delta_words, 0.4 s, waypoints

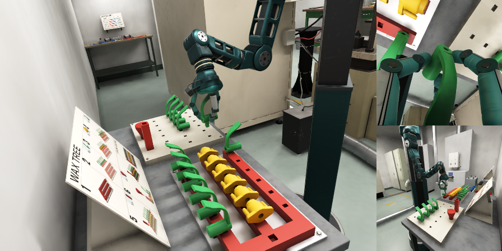R 26 357 788, -4 100 6, -35 -7 93, 36, tips 0 -23 154, 24 14 155, -24 14 155. Base. Camera 1369, -6 44 90, 99 13 0

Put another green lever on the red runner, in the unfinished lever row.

R right 55 down 4 near 78 tipaway 1 cw 1 tipleft 1 close 15t500516493i493496498m507496498 B500500500
